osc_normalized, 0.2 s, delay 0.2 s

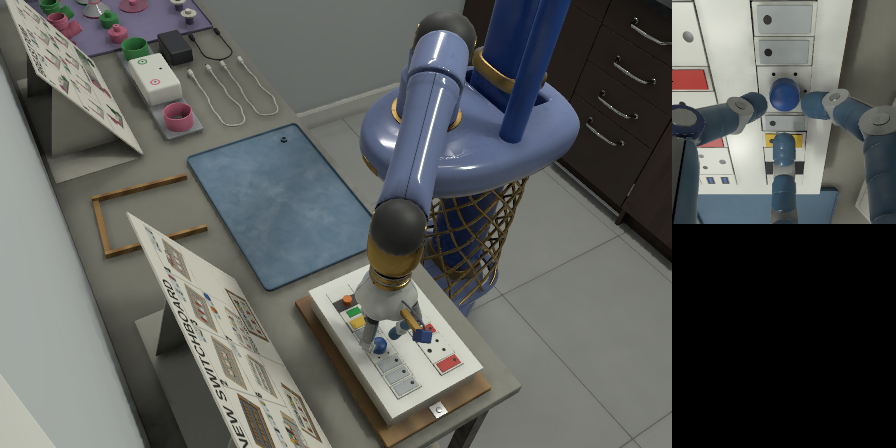R 467 446 101, 0 0 -100, 87 -49 0, 29, tips 0 -22 146, 19 11 147, -20 11 146. Base. Camera 816 844 927, -36 -57 -74, -87 49 5

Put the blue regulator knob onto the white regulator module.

[-0.003, -0.150, 0.006, 0.000, 0.000, 0.000, 0.76, 0.000, 0.007, -0.007, -0.025, -0.019, -0.016, 0.028, -0.013, -0.016, 0.000, 0.000, 0.000]
